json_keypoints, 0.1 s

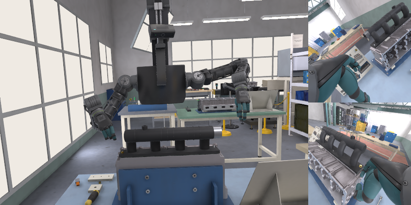R 555 -246 288, -6 33 -94, 94 34 5, 12, tips 17 28 106, 17 66 108, 6 43 74, -10 40 66. L 431 397 348, 0 -1 -100, -99 17 0, 80, tips 15 1 124, 23 -95 125, 6 -95 126, -10 -40 66. Base. Camera 1544 -35 583, -99 -1 -12, -1 100 -5
{"right": {"points": [563.2, -285.7, 401.2, 540.7, -251.3, 287.3, 570.3, -240.6, 289.1], "thumb": [17.0, 28.2, 106.4], "index": [17.3, 66.1, 108.2], "middle": [6.3, 43.4, 74.4], "ring": [-9.9, 40.2, 66.3]}, "left": {"points": [430.5, 398.1, 468.3, 381.1, 405.6, 348.2, 480.1, 388.4, 348.4], "thumb": [15.0, 0.8, 124.3], "index": [23.4, -94.7, 125.1], "middle": [6.2, -94.6, 125.6], "ring": [-9.8, -40.1, 66.1]}, "base": [0.0, 0.0, 0.000]}

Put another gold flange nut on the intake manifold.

{"right": {"points": [531.4, -304.2, 387.2, 509.4, -286.0, 269.6, 536.1, -268.5, 271.6], "thumb": [16.9, 27.9, 106.4], "index": [17.0, 66.2, 108.1], "middle": [6.2, 43.3, 74.4], "ring": [-9.9, 40.2, 66.4]}, "left": {"points": [430.5, 397.8, 468.2, 381.2, 405.5, 348.1, 480.0, 388.3, 348.3], "thumb": [15.0, 1.1, 124.3], "index": [23.4, -95.2, 125.4], "middle": [6.2, -95.1, 125.5], "ring": [-9.7, -40.0, 66.1]}, "base": [0.1, 0.0, 0.000]}
